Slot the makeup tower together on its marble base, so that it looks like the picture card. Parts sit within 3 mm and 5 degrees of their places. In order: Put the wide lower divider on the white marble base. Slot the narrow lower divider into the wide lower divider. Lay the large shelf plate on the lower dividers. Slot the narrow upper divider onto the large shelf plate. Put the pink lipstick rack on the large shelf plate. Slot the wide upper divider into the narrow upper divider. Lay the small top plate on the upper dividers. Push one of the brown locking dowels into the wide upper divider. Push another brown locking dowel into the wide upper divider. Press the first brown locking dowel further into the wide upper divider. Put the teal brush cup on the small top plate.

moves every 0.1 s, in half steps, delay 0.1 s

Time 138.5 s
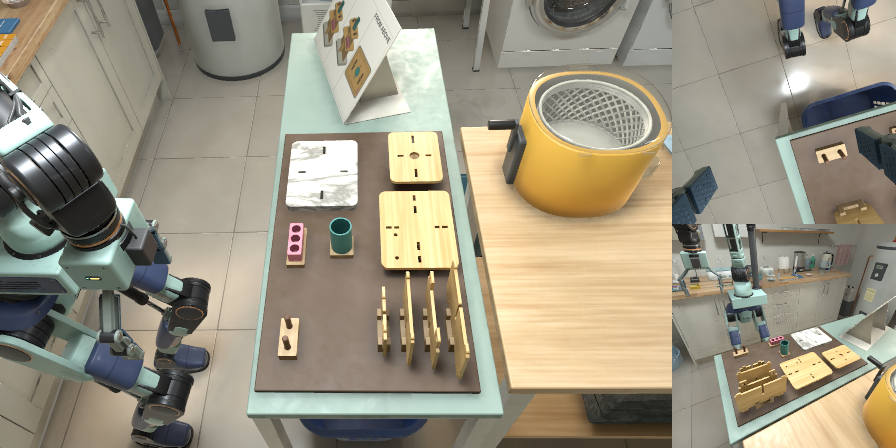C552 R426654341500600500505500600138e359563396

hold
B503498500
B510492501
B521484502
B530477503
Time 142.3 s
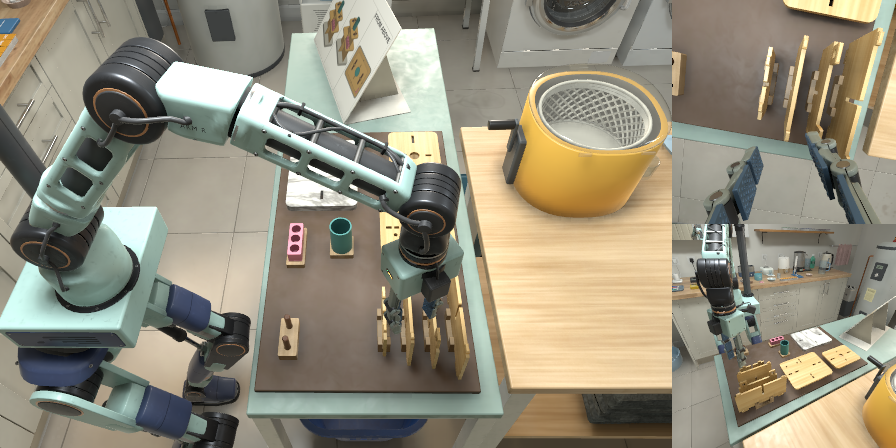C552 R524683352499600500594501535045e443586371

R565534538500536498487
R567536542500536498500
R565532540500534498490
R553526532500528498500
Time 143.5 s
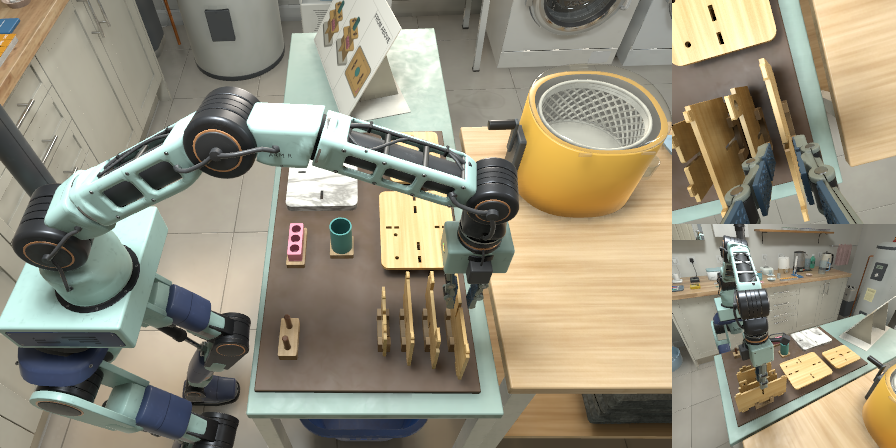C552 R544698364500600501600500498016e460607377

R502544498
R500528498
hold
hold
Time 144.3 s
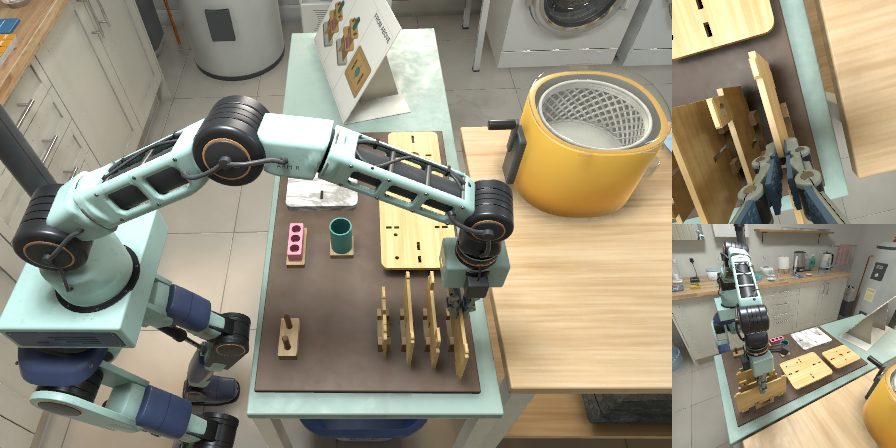C552 R545704364500600501600500498006e461609377

hold
hold
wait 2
R500466502
R500430502
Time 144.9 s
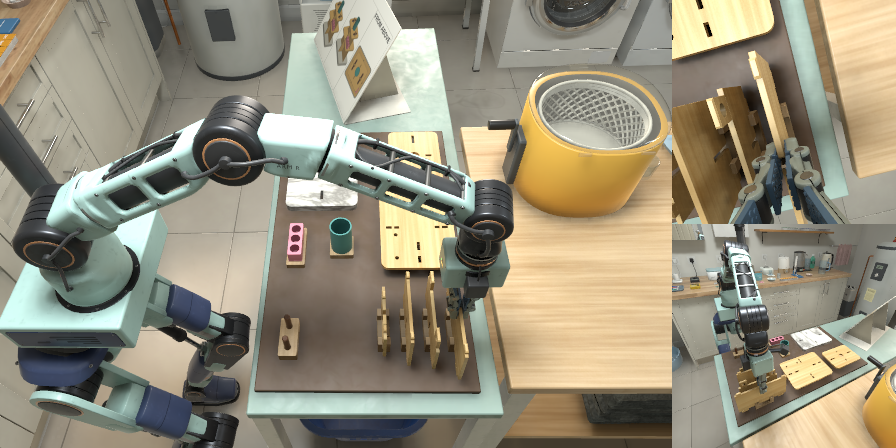C552 R545702364500600501600500498005e460608377

R500402502
R498396500
R495394505
R491398514
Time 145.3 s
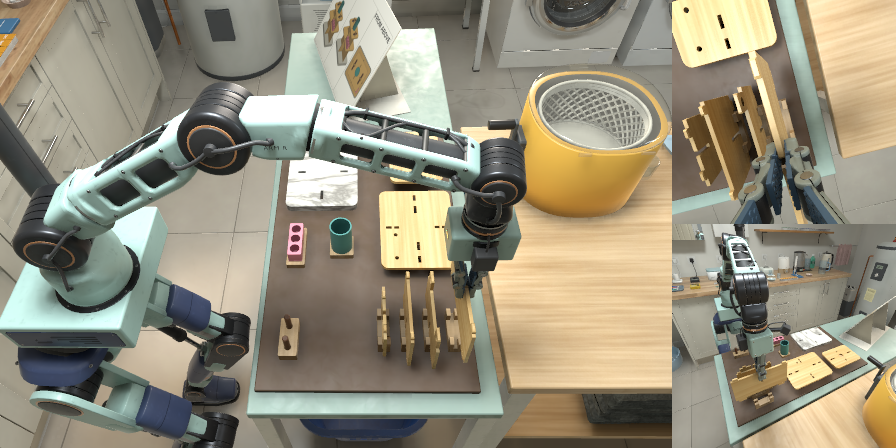C552 R544682364500600501600500498005e458604376

R477418537
R461440561
R450470579
R448496586
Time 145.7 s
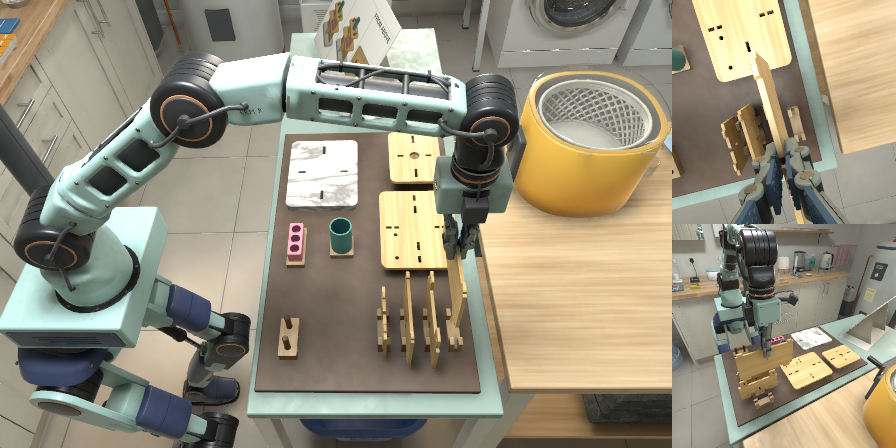C552 R537666377501600501600499498005e448592382

R446512590
R446514590
R446512590
R444512590
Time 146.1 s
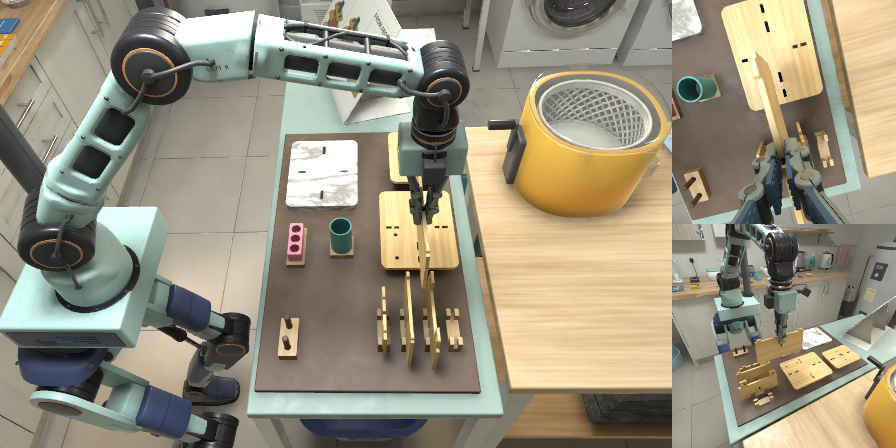C552 R525669396500600501600500498005e438583391

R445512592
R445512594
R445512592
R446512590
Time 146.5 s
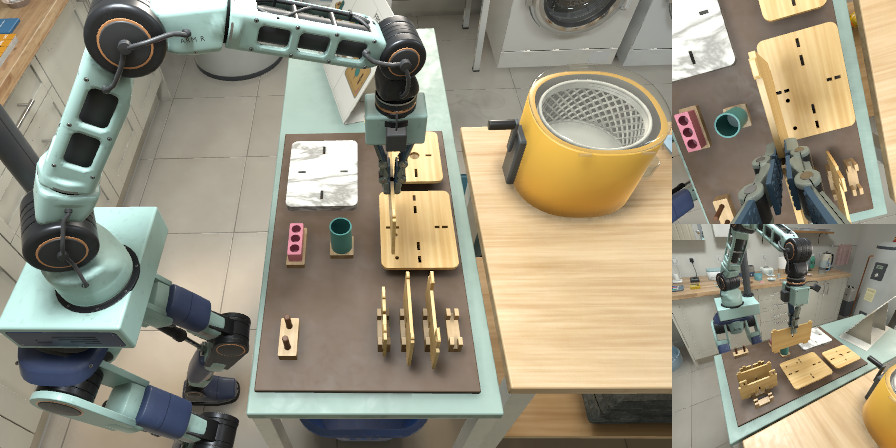C552 R513672417500600501600500498005e430579398

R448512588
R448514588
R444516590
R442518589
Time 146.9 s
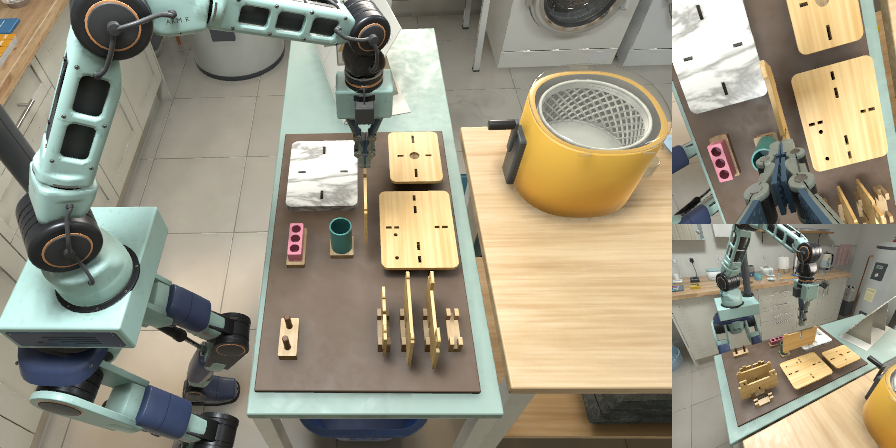C552 R502675436500600501600500498000e424577404

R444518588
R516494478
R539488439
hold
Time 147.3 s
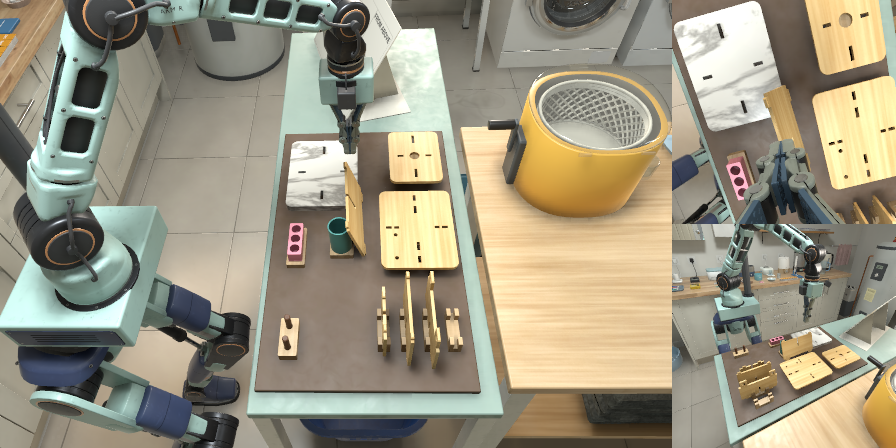C552 R500675439501600500600499498000e422577406

hold
hold
R492524489500500488514
R479552486499498476516
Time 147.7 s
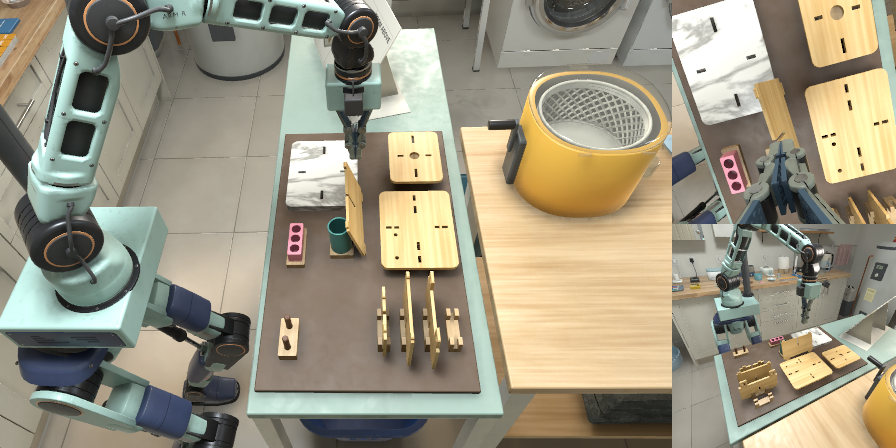C552 R500676438501600501600499498000e423577404

R469568486498496470500
R473574485498496468516
R475570485500496469500
R479552488499498476500
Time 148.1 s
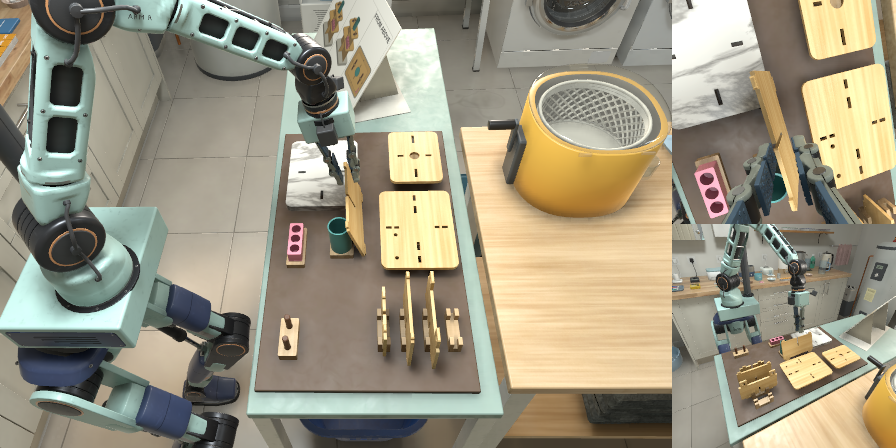C552 R494691435523597500597477501022e414573403

R488526492500500488500
R496508499
hold
R500500500
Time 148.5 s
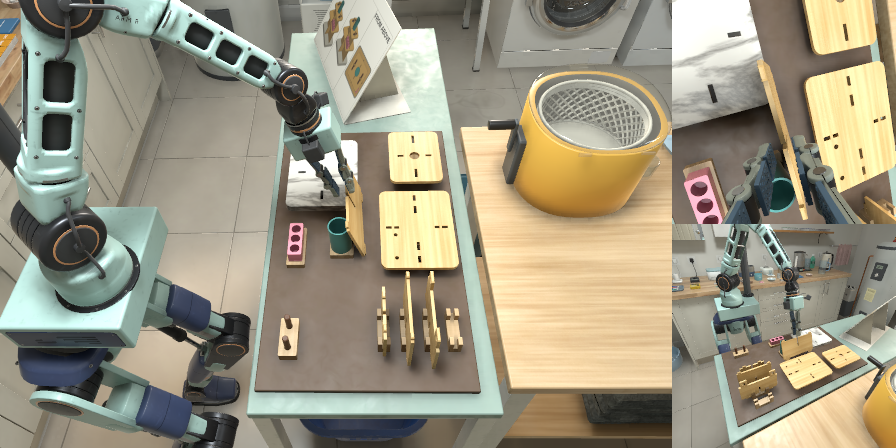C552 R492696434531595500595469501022e410572405

R502504500500500500496
R508522498500498500500
R514540497
R514542497
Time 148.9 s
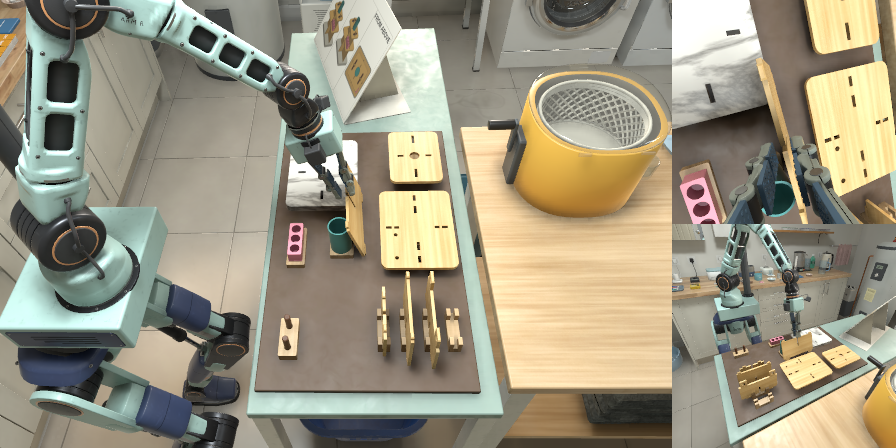C552 R493699434531595501595469502018e412572406

R512534498
R506518499
hold
hold
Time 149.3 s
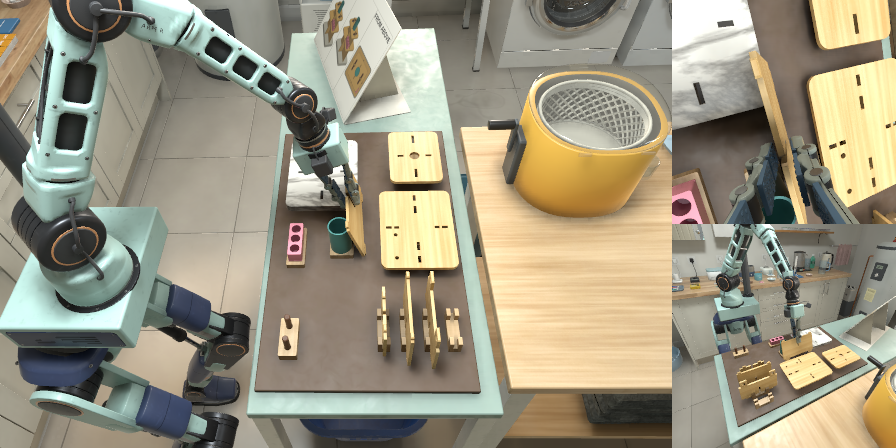C552 R495705433531595501595469502018e417576409

R500500500500500500482
hold
hold
hold
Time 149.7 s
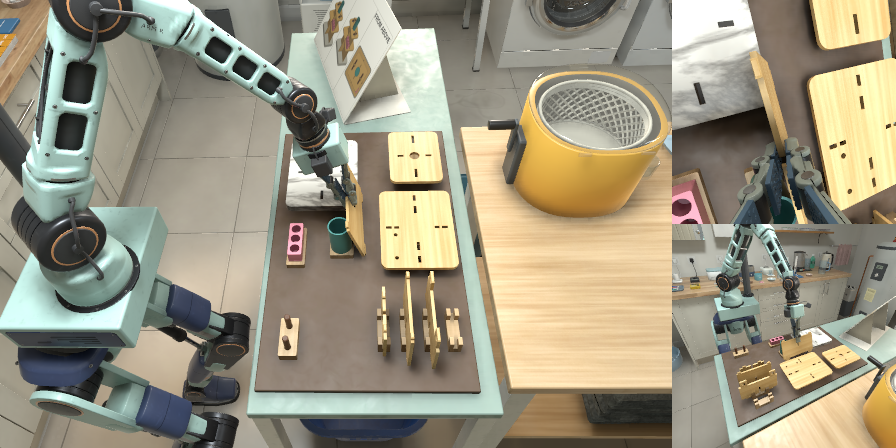C552 R495705433531595501595469502006e417576409

hold
hold
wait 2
R500464500
R498428502
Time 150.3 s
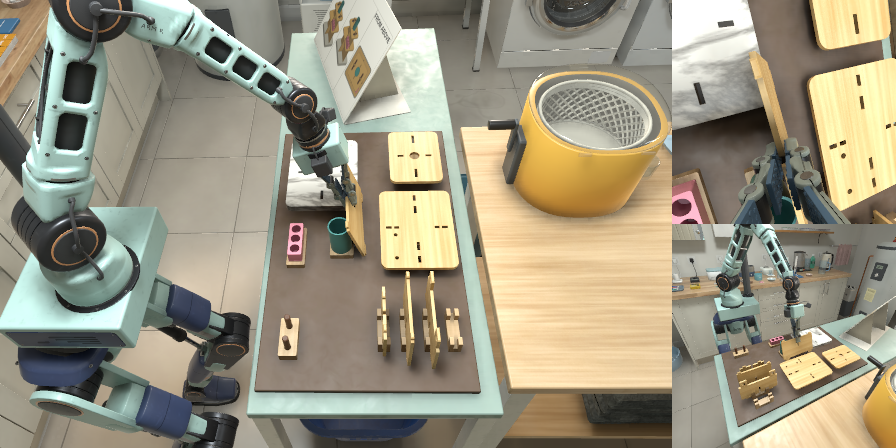C552 R495703433531595501595469502005e415575408

R498402502
R498400509500500502500
R488414533500502508500
R475436562499502515500
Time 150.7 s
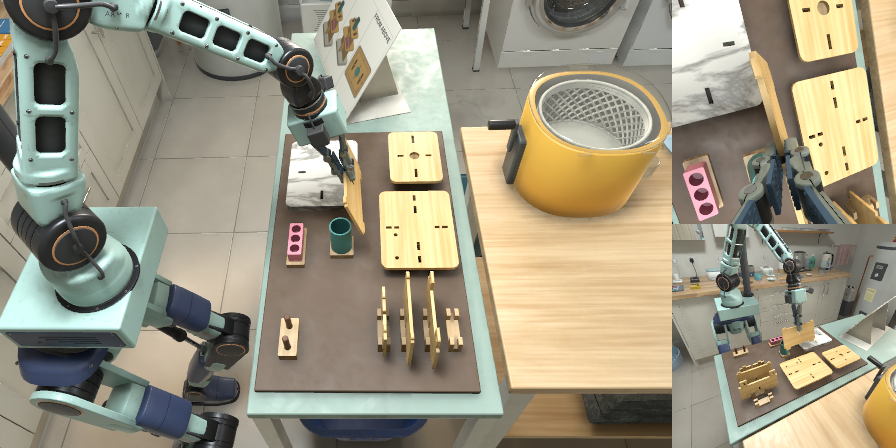C552 R494682436528596501596471501005e407569401

R467482582500502518500
R465520590500502522500
R464542595500502522500
R465546592502504522500
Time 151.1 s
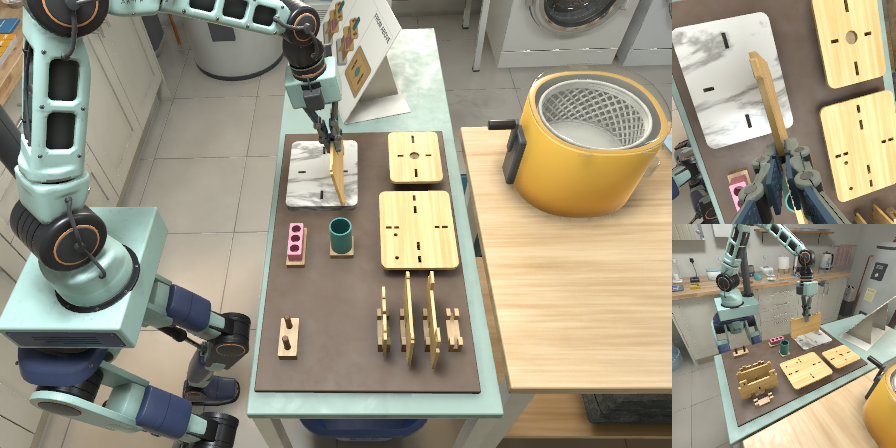C552 R487682453515599500599485500005e411572407

R466546588502504520500
R468544578502502518500
R477542551
R490538522503500504500
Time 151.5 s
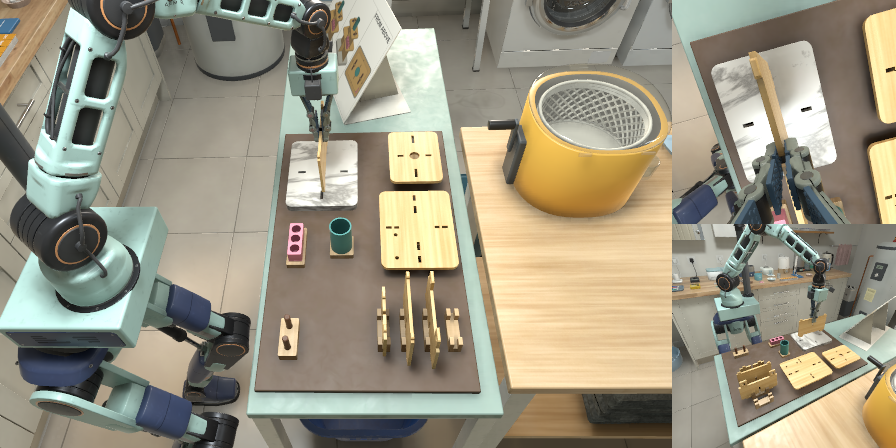C552 R480693472500600499600500498005e419584421

R499520504502500502500
hold
hold
hold
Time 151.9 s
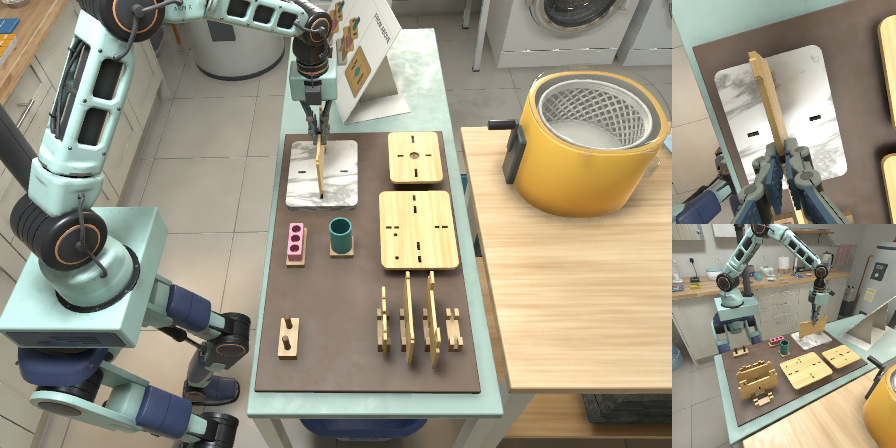C552 R480696472500600500600500498005e421585422

R500512498
R497522496
R497516496
hold
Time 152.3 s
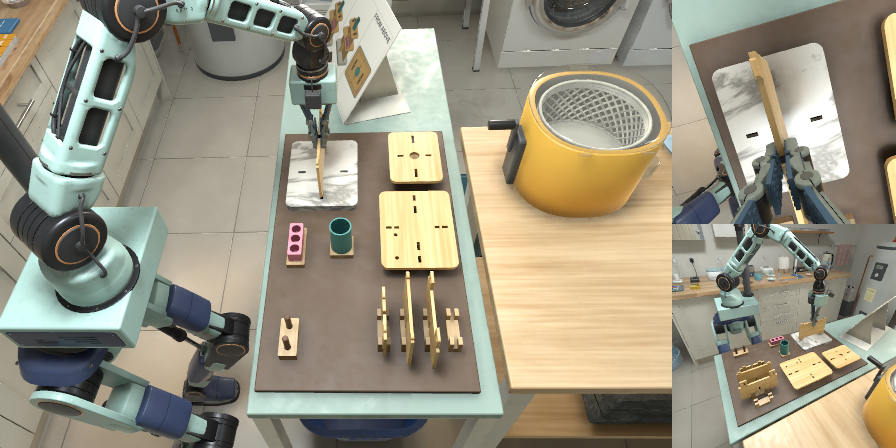C552 R480699472500600500600500498005e421585422

R500500500
hold
R500500500
hold
R500500500498500502500
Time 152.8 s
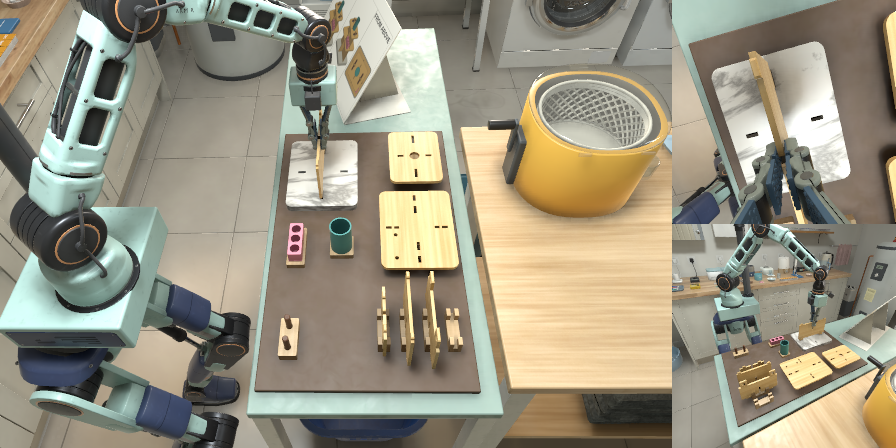C552 R480699472500600500600500498005e421585422

R502500500
R502504500
R500512500
R498518500
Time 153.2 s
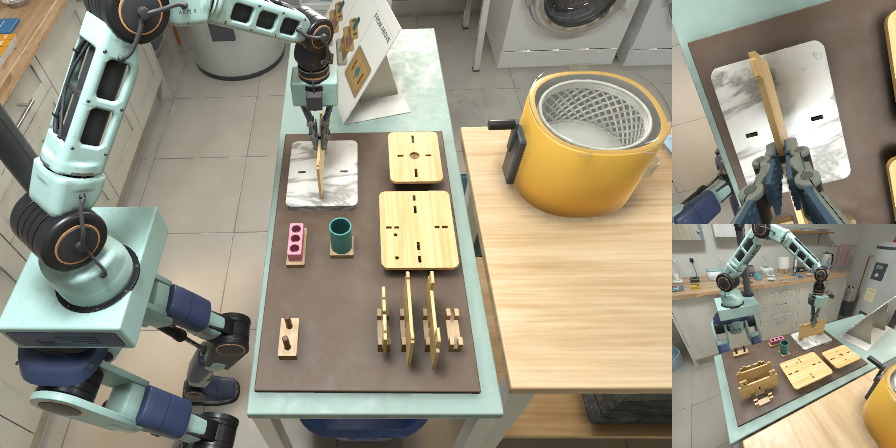C552 R480700472499600500600501498005e422586423

R500518500
R500512500
R500506500
hold
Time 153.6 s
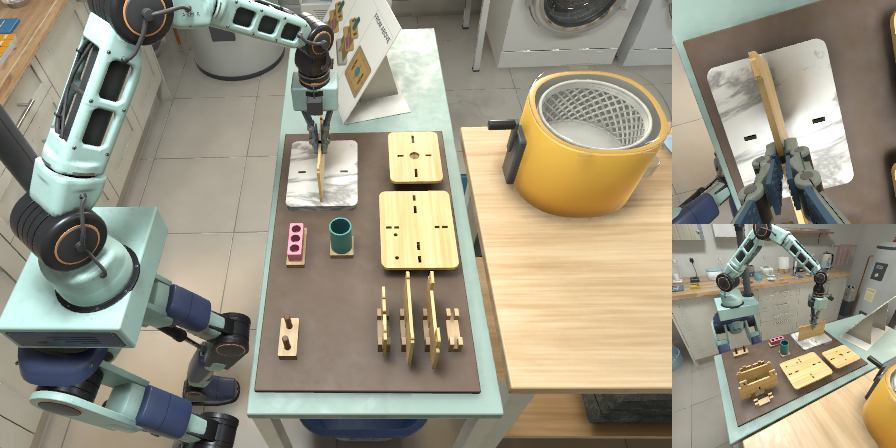C552 R480703472499600500600501498005e423587424

hold
R500500500
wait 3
R500500500500500500514
hold
hold
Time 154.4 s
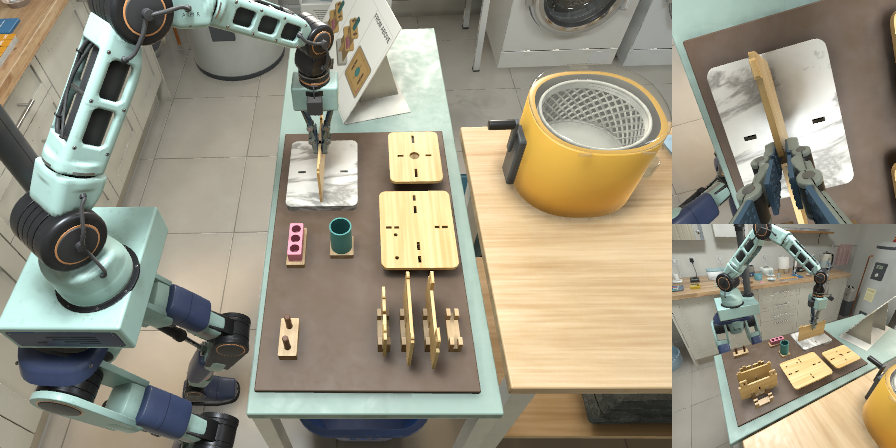C552 R480703472499600500600501498018e423587424

hold
hold
hold
hold
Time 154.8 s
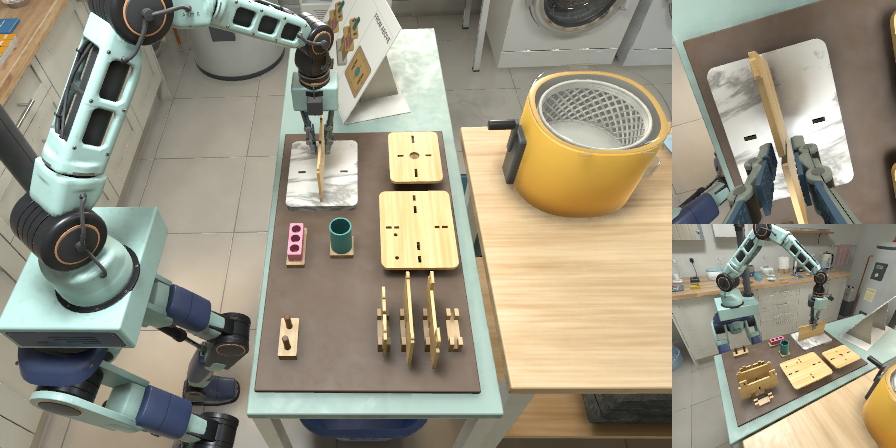C552 R480703472499600500600501498020e423587424

hold
hold
hold
hold
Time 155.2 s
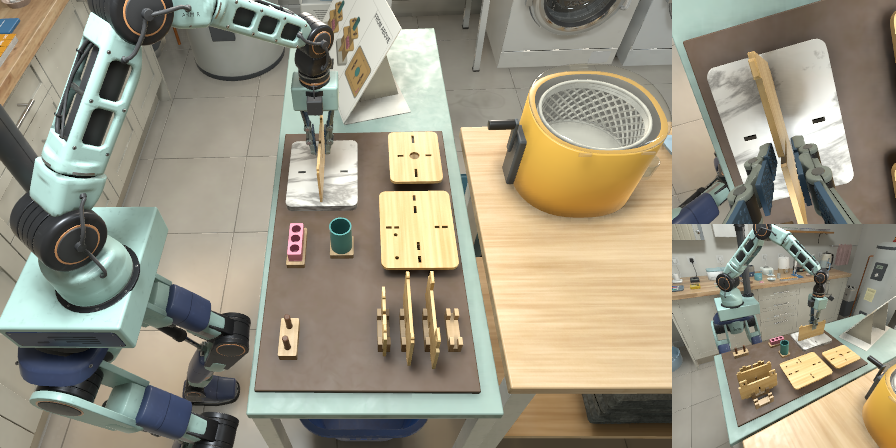C552 R480703472499600500600501498020e423587424

R502472500
R503442495
R509426476
R519432453
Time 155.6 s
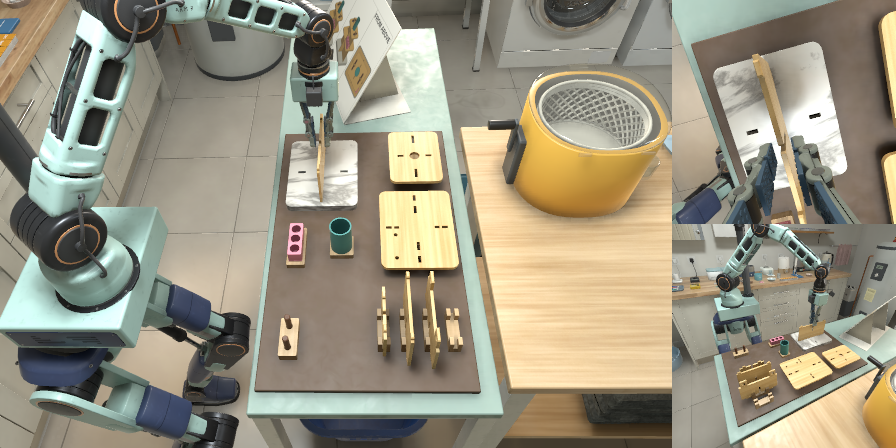C552 R481693470499600500600501498020e420583420

R531456429
R534486414
R537500407
R538500405500500500505
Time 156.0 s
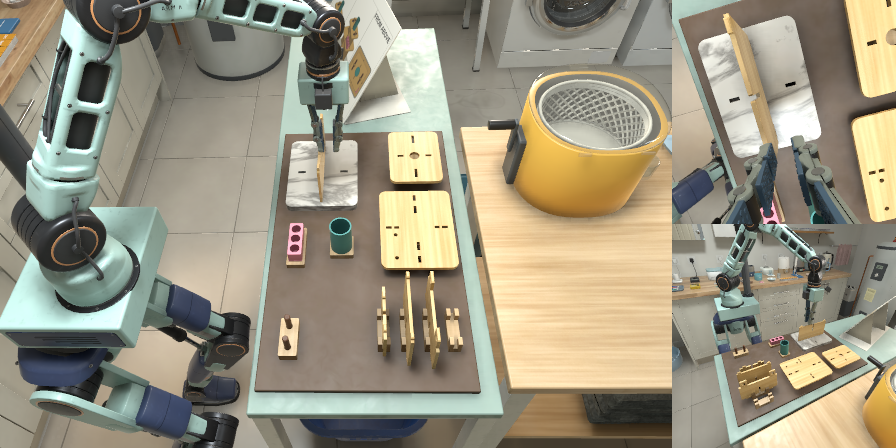C552 R488687452499600500600501498020e420579411

R536502403
R532504406
R531502408500500500497
R532500404
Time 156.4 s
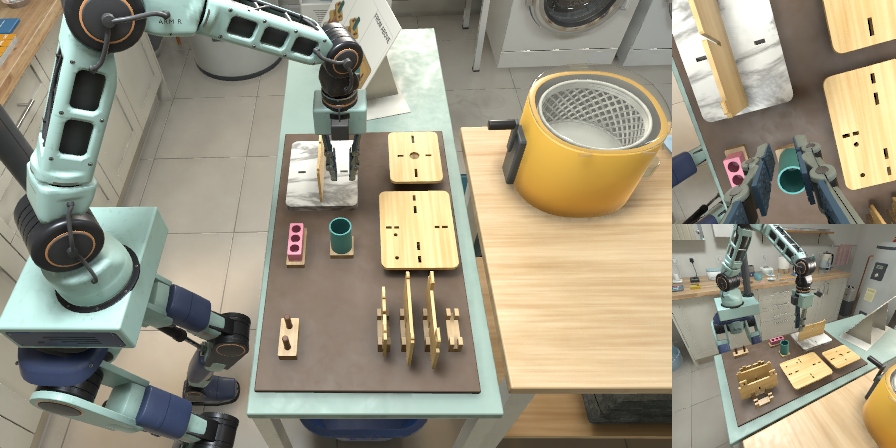C552 R495687431499600501600501498023e423576403

R534500406
R539498407
R539498409
R540498404
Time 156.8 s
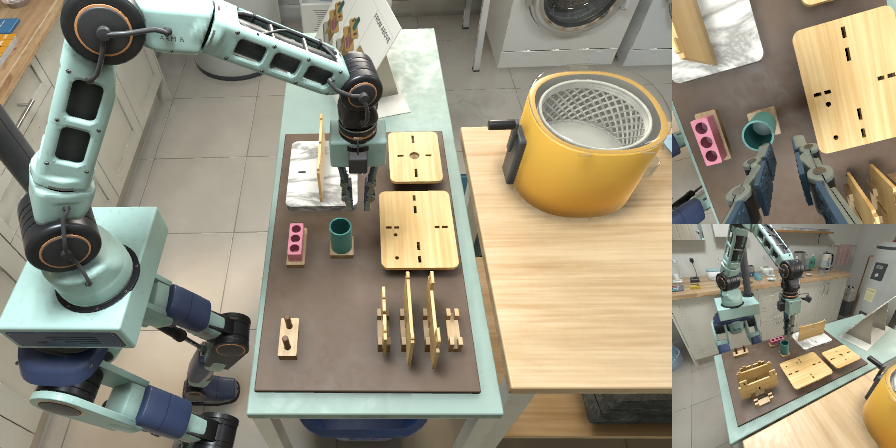C552 R502687413499600501600501498022e425576398

R538500405
R536502405500500498506
R536500405
R534500406
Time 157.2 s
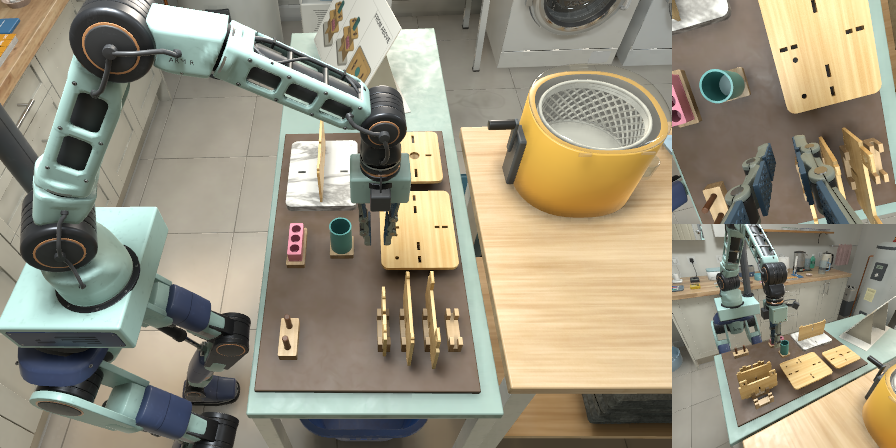C552 R510687392499600501600501498027e431578391

R534500406
R535502408
R537502407
R536504411
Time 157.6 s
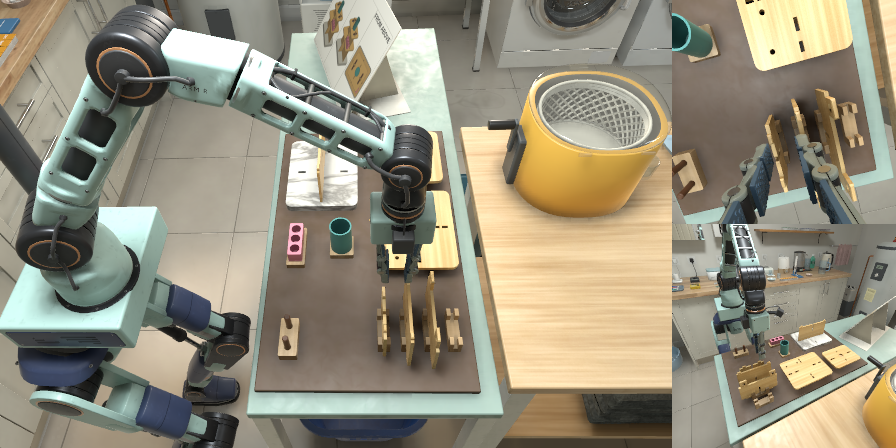C552 R519687369499600501600501498028e439583382

R525520438500500498503
R514534467500500498503
R506526489498500498503
R502508498498500498495
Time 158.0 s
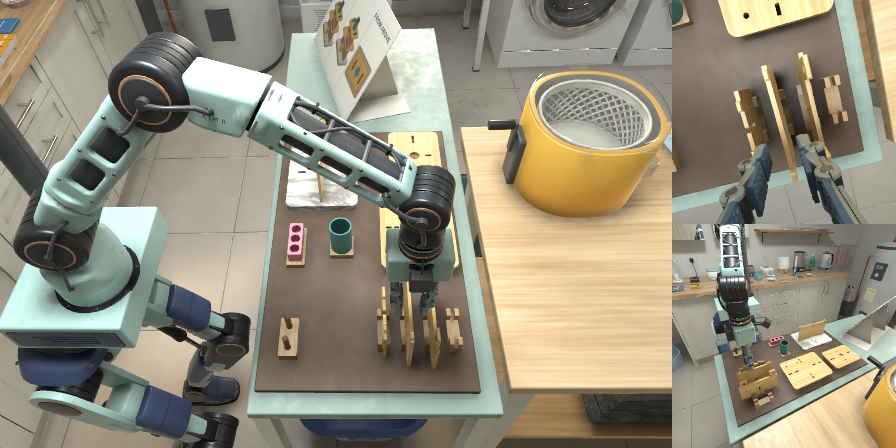C552 R522692359500600501600500498031e444587378

hold
hold
hold
hold
R502522500500500500495
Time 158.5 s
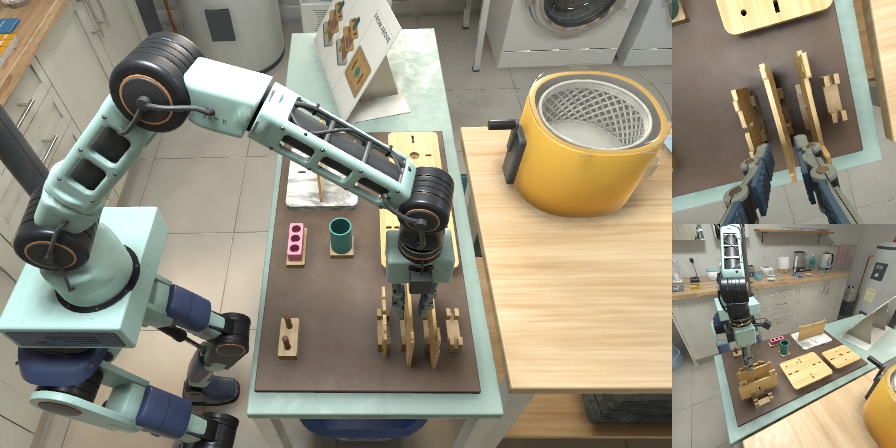C552 R522692360500600500600500498026e443587378

R502544500500502500490
R502556500
R500548502
R498528500
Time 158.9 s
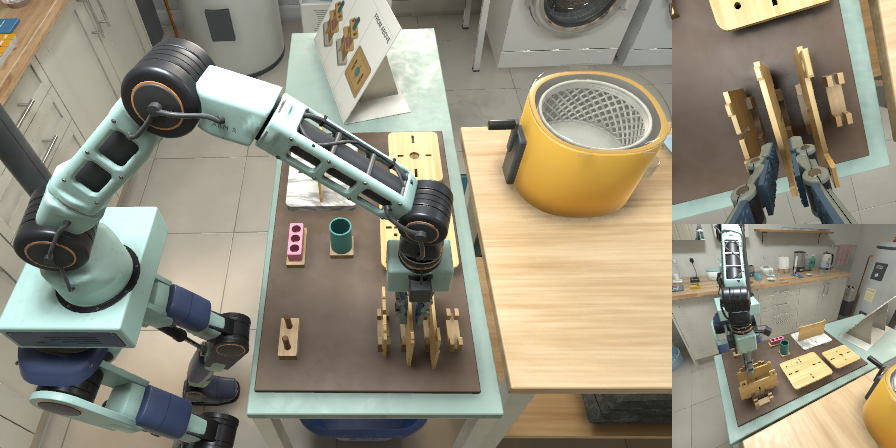C552 R523700359500600500600500497016e446590378

R500508500
hold
R500500502500500500484
hold
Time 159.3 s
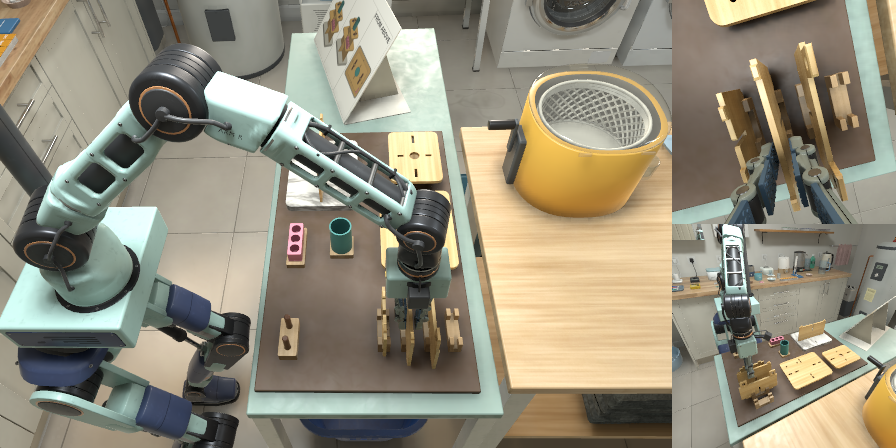C552 R523704359500600500600500497016e447591378

R500500500
hold
hold
hold
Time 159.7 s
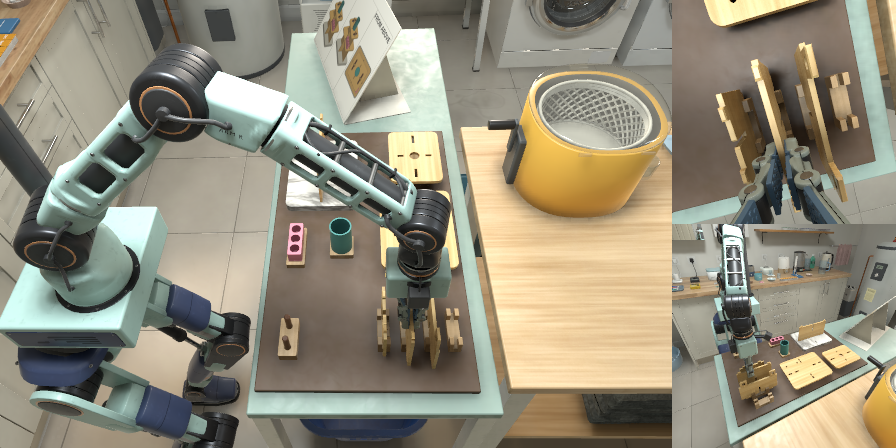C552 R523704360500600500600500497005e448591378

R500468500
R500434502500498500500
R495414515500494500500
R488416533500486502500
